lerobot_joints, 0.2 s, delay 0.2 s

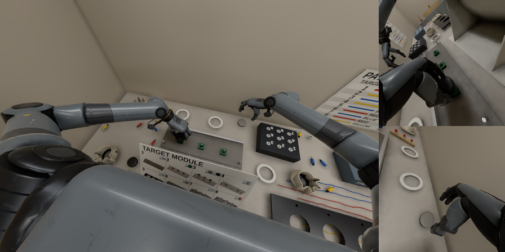R joints 53 51 -66 81 86 -39 -19, 658 -169 103, 0 0 -100, 62 78 0, 70, tips 16 3 124, 27 90 124, 6 90 125, -13 40 67. L joints 27 71 -55 120 90 -46 -49, 418 165 78, 0 0 -100, -3 100 0, 45, tips 17 -13 124, 26 -76 124, 6 -74 124, -13 -42 57. Torso joints 749. Base. Head 17 57. Camera 117 21 690, 52 16 -84, 29 -96 0
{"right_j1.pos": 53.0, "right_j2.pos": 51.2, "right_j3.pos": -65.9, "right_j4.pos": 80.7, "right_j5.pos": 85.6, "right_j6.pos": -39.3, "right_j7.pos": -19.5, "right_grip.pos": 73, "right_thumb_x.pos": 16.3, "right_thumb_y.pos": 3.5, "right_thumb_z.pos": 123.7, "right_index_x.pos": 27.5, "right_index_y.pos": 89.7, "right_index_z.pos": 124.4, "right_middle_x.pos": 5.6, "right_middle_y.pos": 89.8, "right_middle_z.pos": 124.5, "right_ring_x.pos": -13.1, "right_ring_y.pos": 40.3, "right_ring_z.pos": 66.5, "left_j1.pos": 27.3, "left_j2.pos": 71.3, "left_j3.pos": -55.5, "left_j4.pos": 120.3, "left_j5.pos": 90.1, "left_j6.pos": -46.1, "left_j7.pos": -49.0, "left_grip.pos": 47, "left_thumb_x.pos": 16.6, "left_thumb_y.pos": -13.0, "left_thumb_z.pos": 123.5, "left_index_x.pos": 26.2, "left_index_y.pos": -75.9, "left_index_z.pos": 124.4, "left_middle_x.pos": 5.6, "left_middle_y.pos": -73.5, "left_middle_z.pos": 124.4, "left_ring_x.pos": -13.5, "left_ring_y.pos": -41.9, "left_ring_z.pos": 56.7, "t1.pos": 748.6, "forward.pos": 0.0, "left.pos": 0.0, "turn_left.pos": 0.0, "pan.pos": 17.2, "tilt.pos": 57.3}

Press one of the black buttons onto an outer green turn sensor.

{"right_j1.pos": 53.0, "right_j2.pos": 51.2, "right_j3.pos": -65.9, "right_j4.pos": 80.7, "right_j5.pos": 85.6, "right_j6.pos": -39.3, "right_j7.pos": -19.5, "right_grip.pos": 73, "right_thumb_x.pos": 16.4, "right_thumb_y.pos": 3.3, "right_thumb_z.pos": 123.6, "right_index_x.pos": 27.7, "right_index_y.pos": 89.9, "right_index_z.pos": 124.4, "right_middle_x.pos": 5.6, "right_middle_y.pos": 90.0, "right_middle_z.pos": 124.5, "right_ring_x.pos": -13.2, "right_ring_y.pos": 40.3, "right_ring_z.pos": 66.6, "left_j1.pos": 26.9, "left_j2.pos": 70.1, "left_j3.pos": -56.2, "left_j4.pos": 119.0, "left_j5.pos": 89.3, "left_j6.pos": -45.6, "left_j7.pos": -49.6, "left_grip.pos": 32, "left_thumb_x.pos": 19.6, "left_thumb_y.pos": -45.4, "left_thumb_z.pos": 115.6, "left_index_x.pos": 25.2, "left_index_y.pos": -58.0, "left_index_z.pos": 120.4, "left_middle_x.pos": 5.6, "left_middle_y.pos": -57.8, "left_middle_z.pos": 119.3, "left_ring_x.pos": -13.3, "left_ring_y.pos": -41.2, "left_ring_z.pos": 57.5, "t1.pos": 748.6, "forward.pos": 0.0, "left.pos": 0.0, "turn_left.pos": 0.0, "pan.pos": 17.1, "tilt.pos": 57.3}
